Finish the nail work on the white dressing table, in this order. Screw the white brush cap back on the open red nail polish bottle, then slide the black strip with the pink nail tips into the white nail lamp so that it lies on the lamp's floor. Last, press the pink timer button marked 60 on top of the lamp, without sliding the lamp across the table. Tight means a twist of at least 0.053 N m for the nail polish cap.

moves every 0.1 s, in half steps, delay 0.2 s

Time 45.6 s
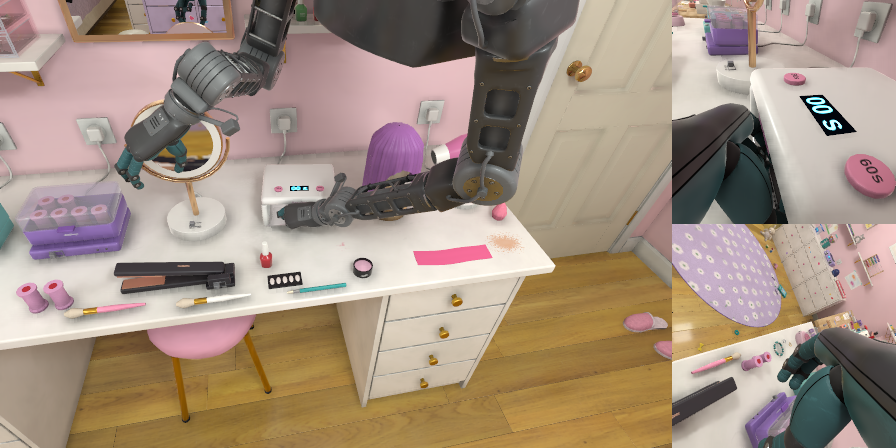C542 R422609400475592530421499439060t515509624i524584625m506584625r490540566e458589488 L482681456494579561600500509022t517479607i517429608m506455563r490457556e566590385

hold
L499500502t499491497i502511495r500499500
L499502504
L499504504t499490497
Lt500493498i502509497
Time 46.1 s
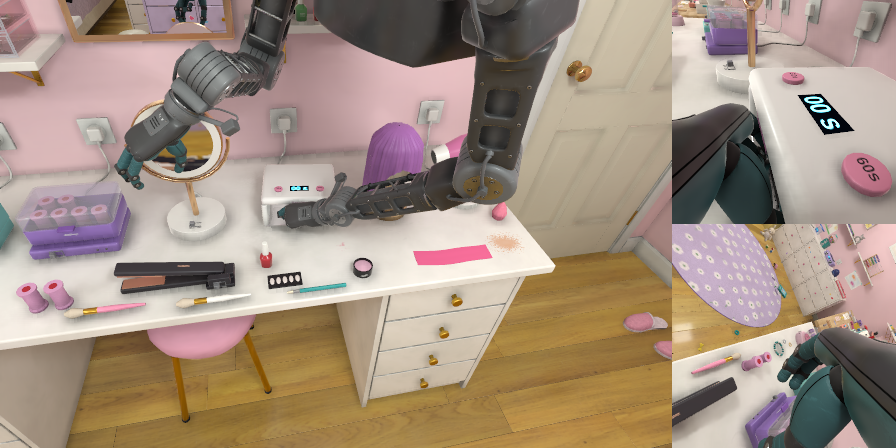C542 R422609400475592530421499439060t515509624i524584625m506584625r490540566e458589488 L482681456494579561600500509022t517479607i517429608m506455563r490457556e566589385

L500502503t500498499i500503499
Lt500501500i499499500
Lt499504500i499497500
L500500500t499506500i499494500
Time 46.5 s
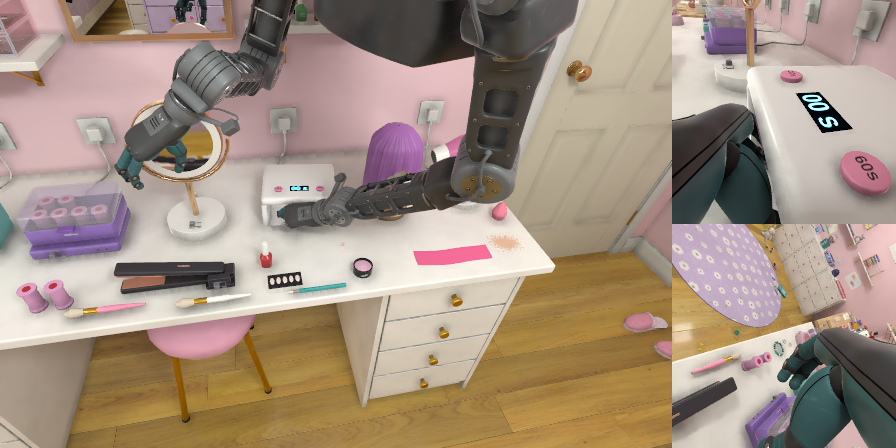C542 R422609400475592530421499439060t515509624i524584625m506584625r490540566e458589488 L482682457494579562600500509022t516479607i517429608m506455563r490457556e566589386

Lt497506501i499493500m500501505r500502504
Lt499505501m500502507r500503506
Lt500502500i500498499m500502508r500503507
Lt501503503i499497502m500500506r500501506
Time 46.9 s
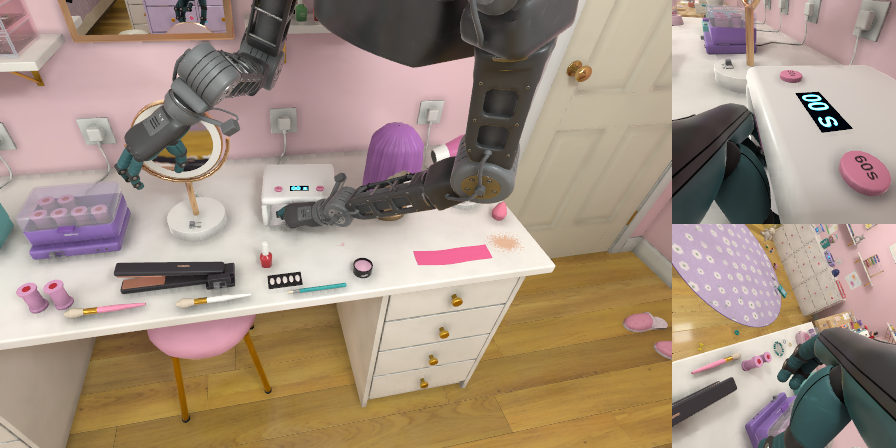C542 R422609400475592530421499439060t515509624i524584625m506584625r490540566e458589488 L482682457494579562600500509030t515485607i516424608m506456564r490457557e566589386

Lt501502504m500499504
L501498496t500501503m500499503
L503498484498500499500i500500501r500500501
L503496469496498499500t500496496i501503497r500500501
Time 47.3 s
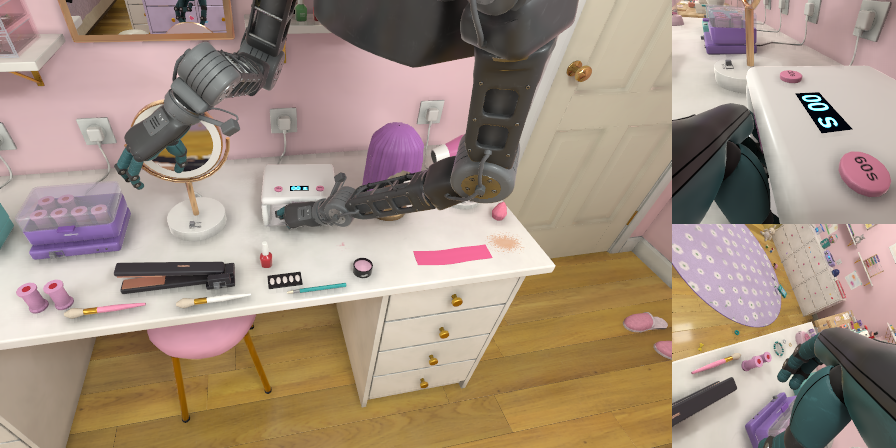C542 R422609400475592530421499439060t515509624i524584625m506584625r490540566e458589488 L482682457494579561600500509034t516488610i515420610m506457573r490460565e566589386

L503486450490498499500t499496499i500504499
L507472443487500500500t500493499i501506499m500500497r500500497
L512442452480502499500t500491498i501508497e558484473
L516414472477504499500t502492497i501508499m500500501r500500501
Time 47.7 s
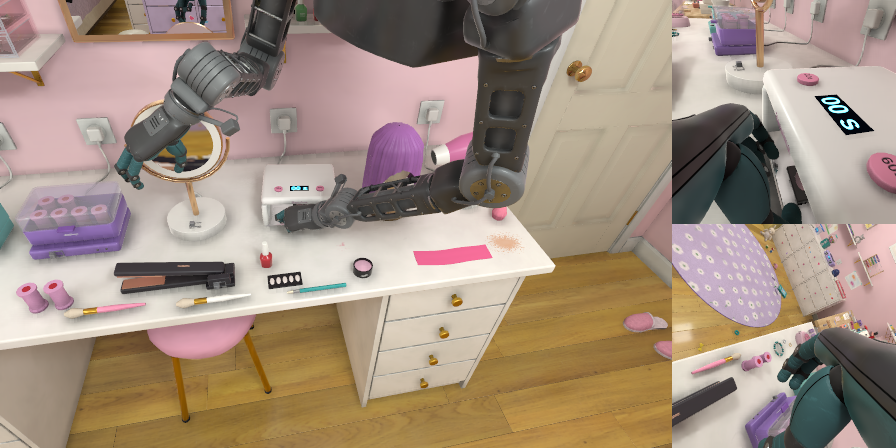C542 R422609400475592530421499439060t515509624i524584625m506584625r490540566e458589488 L483680450495581558600500510031t516485609i516422608m506456574r490460566e570589382

L521402500479514500500t502494497i502512499
L521408518483524498500t501500499i500504501
L519424533487530500500i501505500
L521442547490534502500t500499500i500505500
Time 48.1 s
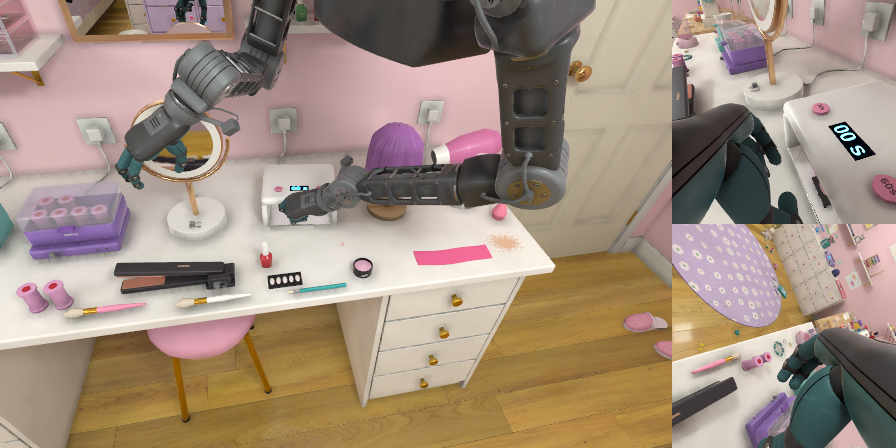C542 R422609400475592530421499438060t515509624i524584625m506584625r490540566e458589488 L486664443498589546600500504017t517476607i517432608m506457574r490460565e582585377

L524470558492536501500t500497500
L523496565492534501500t500495500i500505500
L519518561494530500500t501495500i501505500
L515530547496524502500t501495500i501505500
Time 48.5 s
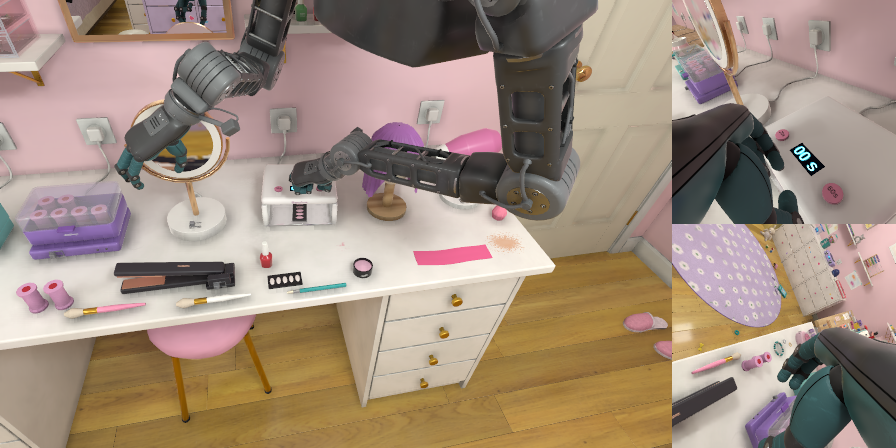C542 R422609400475592530421499439060t515509624i524584625m506584625r490540566e458589488 L492652452507593537598500480013t517475607i518438608m506457574r490460566e580587372

L508528525497514500500t500496500i500505500
L503520508t500496500i500505500
L502510501t500496500i501505500
L500504500t500496500
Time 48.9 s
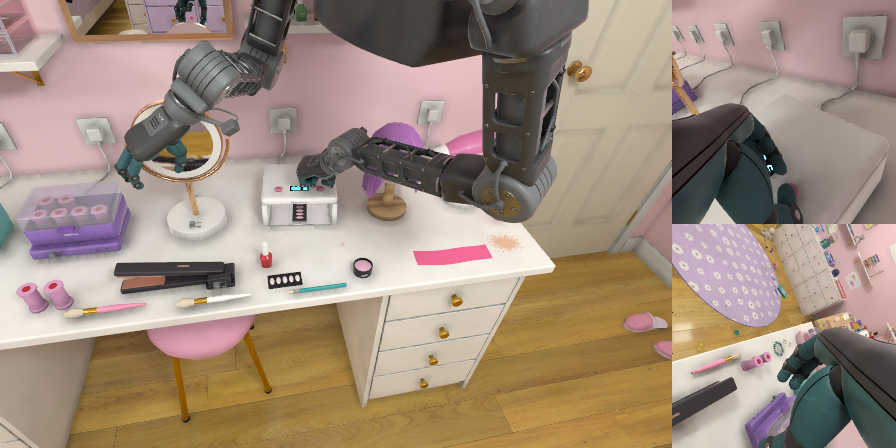C542 R422609400475592530421499439060t515509624i524584625m506584625r490540566e458589488 L495657462512594532593500464004t518469607i519444608m506457574r490460566e573589374

Lt500496499
Lt500496500
Lt500496500
L496502499t500496500
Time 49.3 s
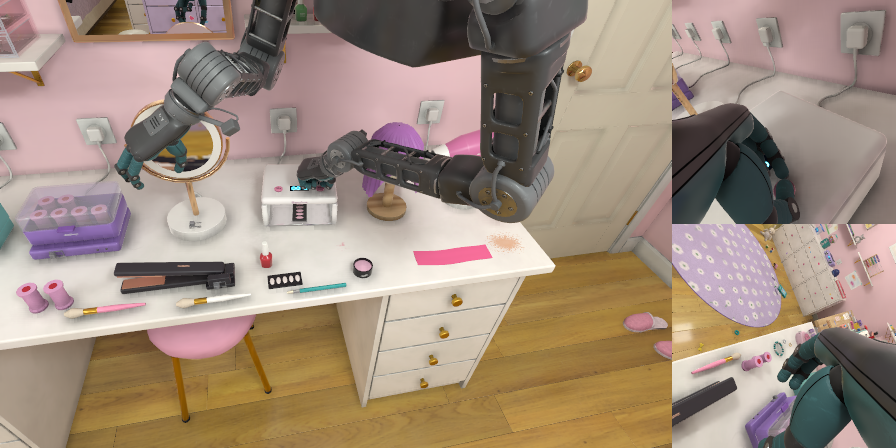C542 R422609400475592530421499439060t515509624i524584625m506584625r490540566e458589488 L495658462513594532593500463000t518465607i520448608m506456575r490460566e573590374

L493504499t500495500
L493508499t500499499i500501499
L498510499t500497497i500505497m500500498r500500499
L501512498t501494495i501508495m500500497r500500497
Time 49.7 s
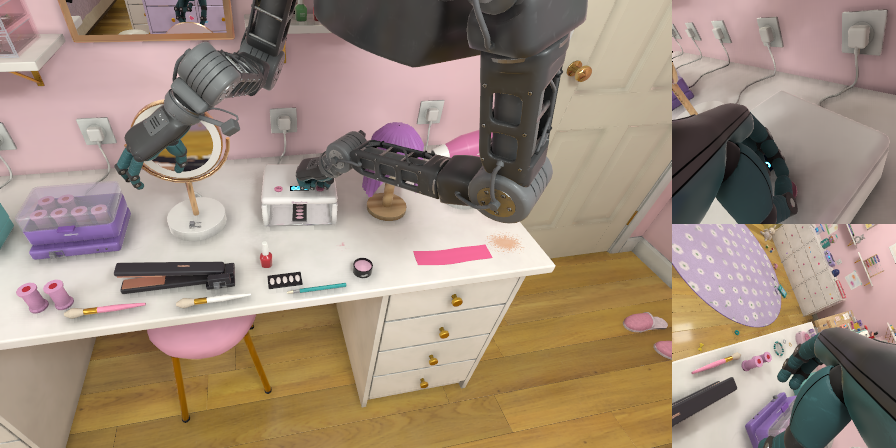C542 R422609400475592530421499439060t515509624i524584625m506584625r490540566e458589488 L494659462513594532593500463000t518461607i520448608m506456575r490460566e572590374

L501512498t501491495i502509495m500500497
L500512500m500500497r500500497
L500500500m500500497r500500497
Lm500500497r500500497
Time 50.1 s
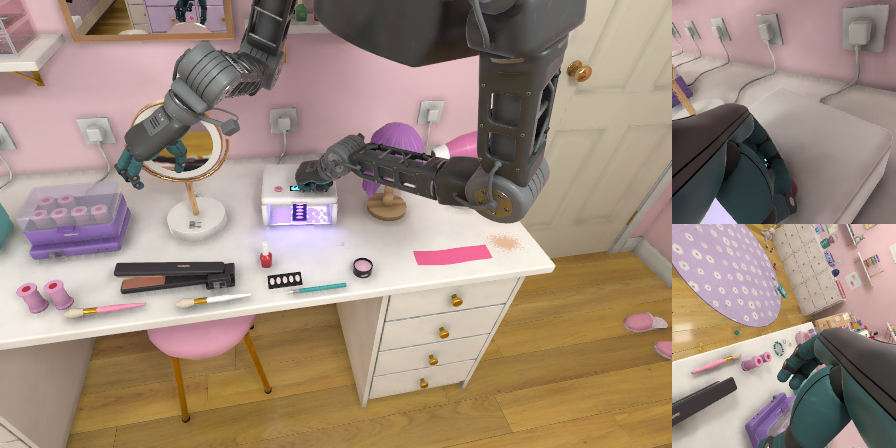C542 R422609400475592530421499439060t515509624i524584625m506584625r490540566e458589488 L494661462513594532593500463000t518460606i519450607m506456572r490460564e571590375

Li502508495m500500497r500500497
Lt501491495m500500497r500499497
Lm500500497
Lm500500497r500499497
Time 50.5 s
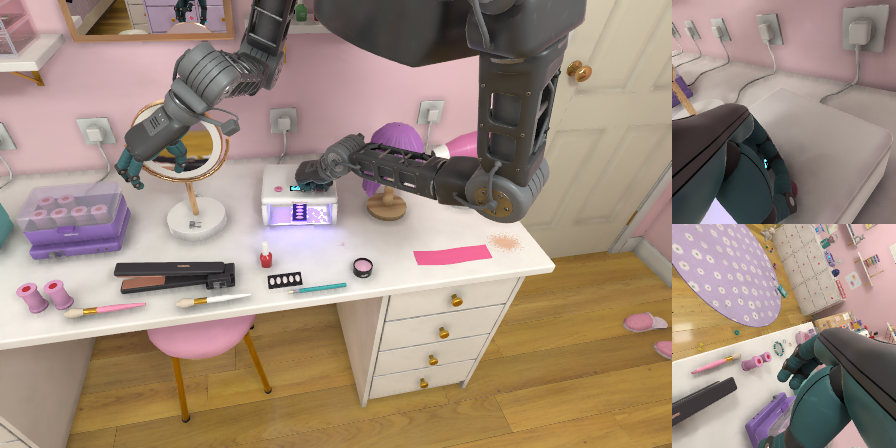C542 R422609400475592530421499439060t515509624i524584625m506584625r490540566e458589488 L494661462513594532593500463000t518460606i519450607m506456568r490460560e571590375

L500498500
L501482498t501493497i501505497m500500501r500500501
L501460496t500498499i500498499m500499504r500501505
L499442473500508500500t500510502i498486501m500500505r500503507
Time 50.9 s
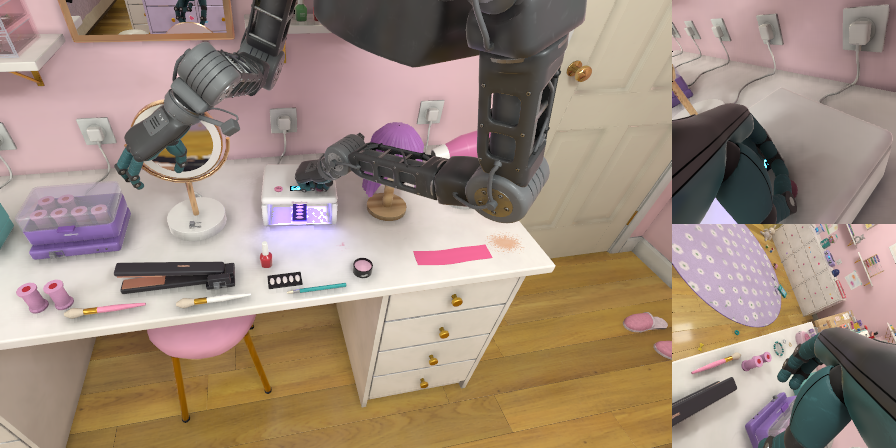C542 R422609400475592530421499439060t515509624i524584625m506584625r490540566e458589488 L494660462513594532593500463000t518460606i519450607m506456565r490458557e571590375

L499434446502518501500t500505501i499493501m500502505r500502507
L498452416500526500500t500514501i498485501m500502505r500500505
L498474401500530500500t500506500i500495500
L496488394500532500500t499514500i498485500
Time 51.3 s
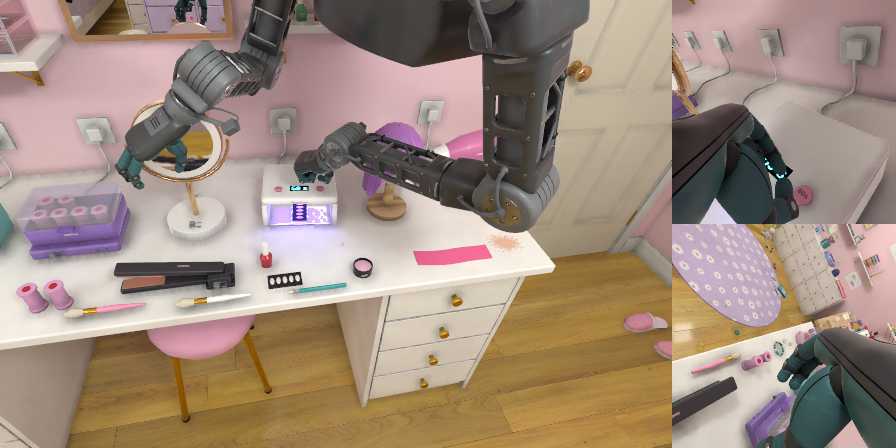C542 R422609400475592530421499439060t515509624i524584625m506584625r490540566e458589488 L494649456514594531591501458002t517465607i518441608m506457570r490461564e572590366

L496492391501532498500t499508502i500496500m500499502
L497492397501532498500t498513503i498486503
L497492405501530498500t499505503i499493506m500499501
L498494429500522500500t498509505i498487509
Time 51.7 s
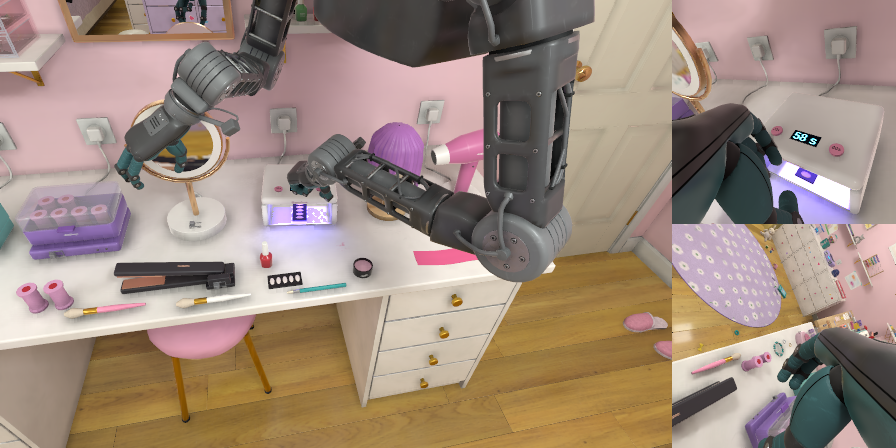C542 R422609400475592530421499438060t515509624i524584625m506584625r490540566e458589488 L494645434520594527579501438020t517478608i517428608m506458573r490460566e564588340

L498496453500514500500t500510511i499487514
L500498479t500512513
Lt502508510
Lt502503504
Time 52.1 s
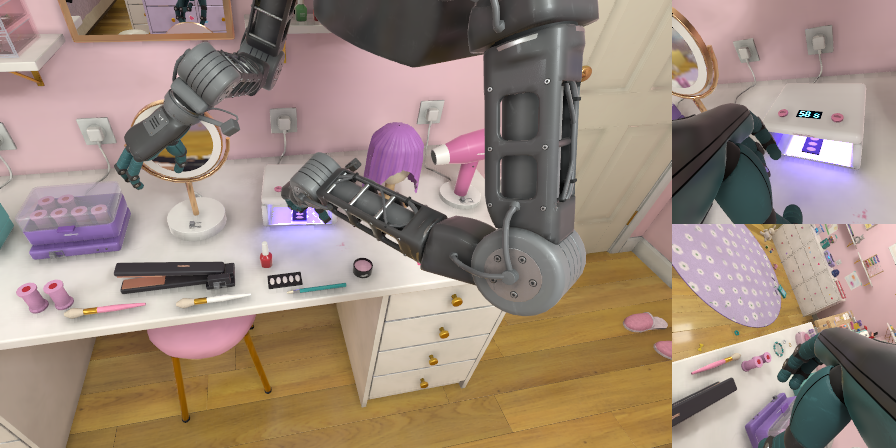C542 R422609400475592530421499438060t515509624i524584625m506584625r490540566e458589488 L493644418525594523567501426038t515488615i515414619m506457574r490460566e558582324

Lt500500501
Lt499501500
hold
Lt499501500
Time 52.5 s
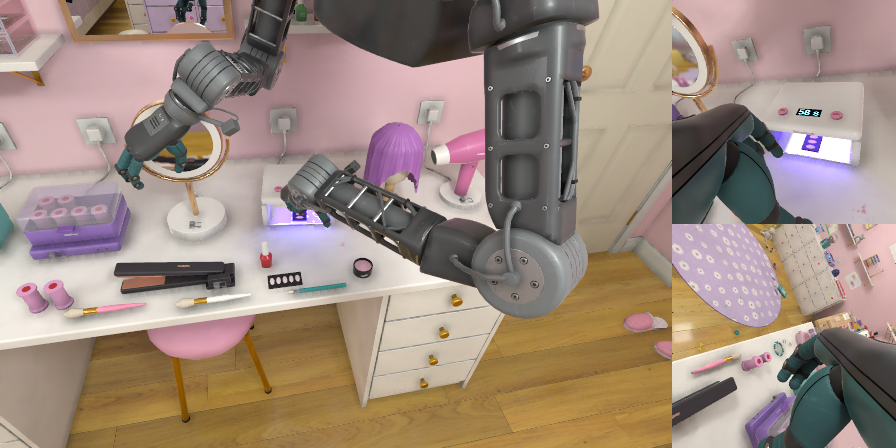C542 R422609400475592530421499439060t515509624i524584625m506584625r490540566e458589488 L493644417525594523567501425048t517496624i515409625m506457574r490460566e558582323

hold
hold
L500500500500502500500
hold
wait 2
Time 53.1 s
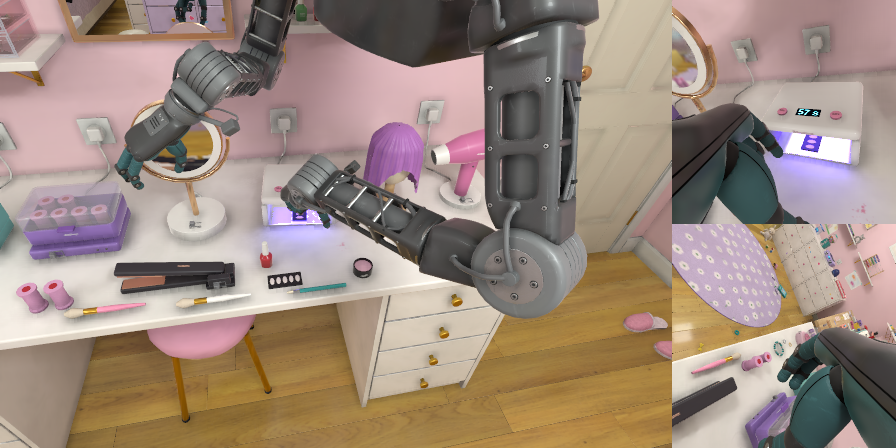C542 R422609400475592530421499439060t515509624i524584625m506584625r490540566e458589488 L493644417525594523566501425049t515497624i515409625m506457574r490460566e558582323

hold
hold
hold
hold
hold
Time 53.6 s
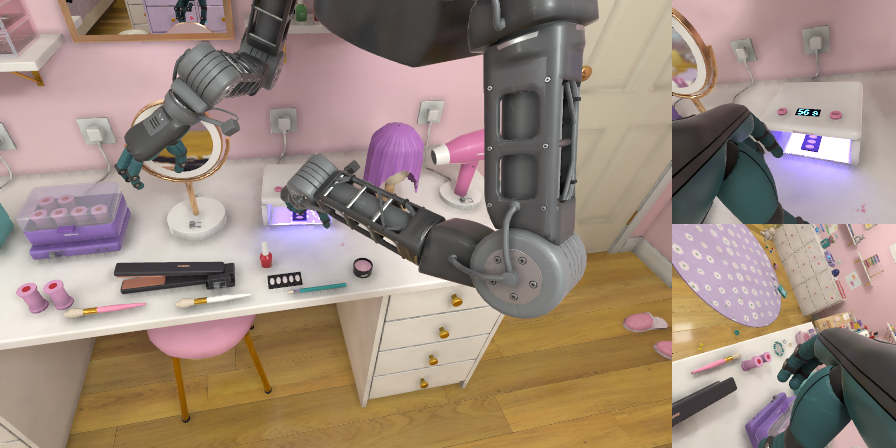C542 R422609400475592530421499439060t515509624i524584625m506584625r490540566e458589488 L493644417525594523566501425049t515497624i515409625m506457574r490460566e558582323

done
